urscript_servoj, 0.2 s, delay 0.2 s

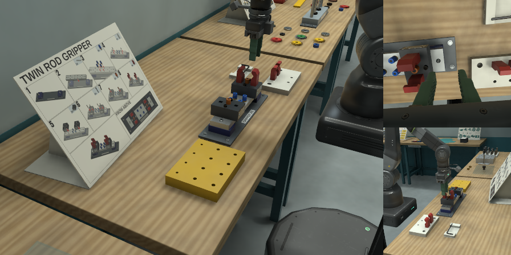R joints -15 20 109 0 51 14, 417 28 151, 0 1 -100, 0 -100 -1, 34. Torso joints 501. Base. Camera 53 1173 616, 39 -75 -53, -88 -47 1
servoj([-0.2566, 0.3571, 1.8967, 0.0076, 0.8820, 0.2492])
rq_move(176)
set_torso([0.501])
set_base([0.000, 0.000, 0.0000])

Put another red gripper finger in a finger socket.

servoj([0.0222, 0.4006, 1.9863, 0.0010, 0.7570, -0.0342])
set_base([0.000, 0.000, 0.0001])
